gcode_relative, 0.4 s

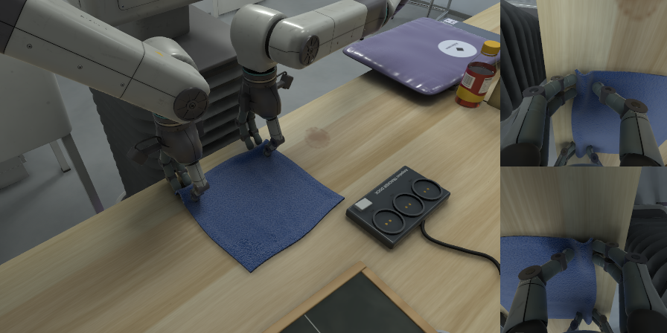R 365 -171 17, 1 0 -100, -100 -2 -1, 25, tips 0 -22 145, 12 20 146, -12 20 147. L 359 5 18, 0 0 -100, 100 3 0, 22, tips 0 22 145, 12 -17 147, -12 -17 147. Camera 808 -378 517, -57 45 -69, 63 77 -2

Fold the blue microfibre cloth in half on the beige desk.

T1 G91 G1 X3.8 Y0.0 Z0.3 A0.0 B0.0 C0.0 S12.5
T1 M100 (thumb) 0.0 4.7 -0.7
T1 M100 (index) 0.0 -5.4 -0.2
T1 M100 (middle) 0.0 -6.4 0.3
T2 G91 G1 X3.9 Y0.9 Z-0.7 A0.0 B0.0 C0.0 S17.5
T2 M100 (index) 0.0 5.4 0.1
T2 M100 (middle) 0.0 5.4 0.1
